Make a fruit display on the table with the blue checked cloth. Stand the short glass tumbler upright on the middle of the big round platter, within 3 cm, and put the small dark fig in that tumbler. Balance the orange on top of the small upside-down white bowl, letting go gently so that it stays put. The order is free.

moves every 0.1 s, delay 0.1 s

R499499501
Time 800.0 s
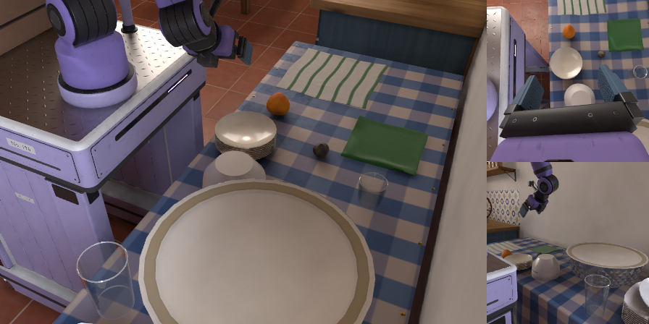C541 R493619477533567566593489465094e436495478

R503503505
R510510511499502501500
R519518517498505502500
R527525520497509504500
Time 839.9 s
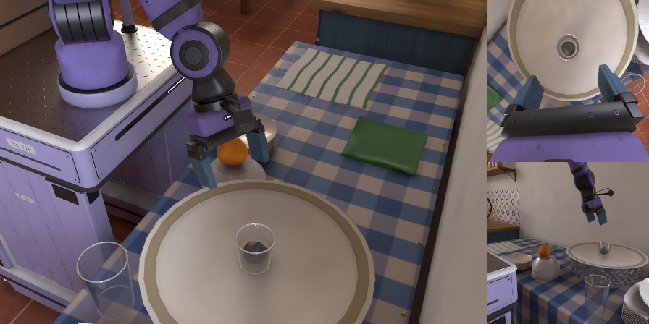C541 R499625390525591467421500439094e427505448

hold
hold
hold
R499499500
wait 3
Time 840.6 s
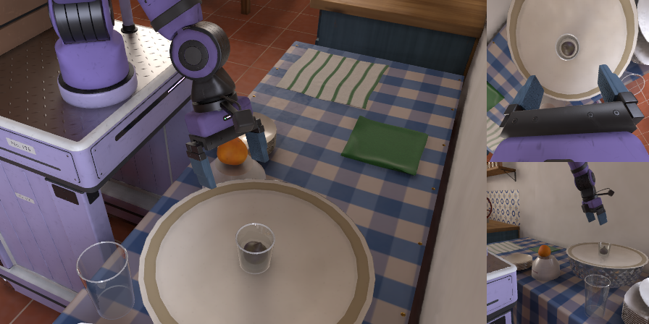C541 R499625389525591467421500439094e427505448

hold
hold
hold
hold
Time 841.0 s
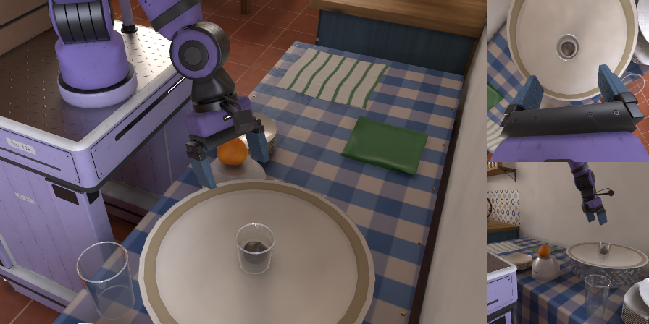C541 R499625389525591467421500439094e427505448

hold
hold
hold
hold
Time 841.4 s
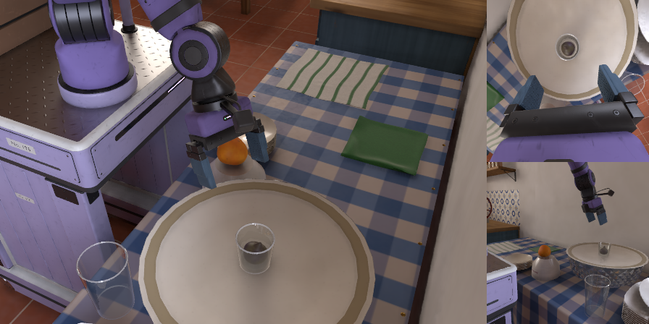C541 R499625389525591467421500439094e427505448

done
